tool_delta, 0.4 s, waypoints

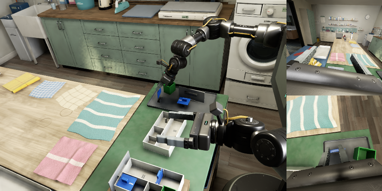R 4 793 1104, -54 82 19, 32 0 95, 27. L 16 469 458, -94 7 33, 34 18 92, 110. Base. Camera 1769, -7 61 79, 99 11 0

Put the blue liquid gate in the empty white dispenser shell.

R481411461530500459473 L500500500 B500500500
